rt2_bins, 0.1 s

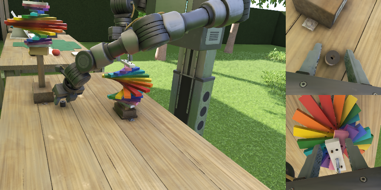R 391 3 231, 6 23 -97, -97 25 0, 42. L 585 -162 24, 2 -67 -74, -100 -4 0, 42. Base. Camera 952 721 427, -64 -68 -36, -74 66 9

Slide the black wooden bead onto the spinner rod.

0 128 128 128 128 128 128 157 128 128 128 128 128 128 249 128 128 128
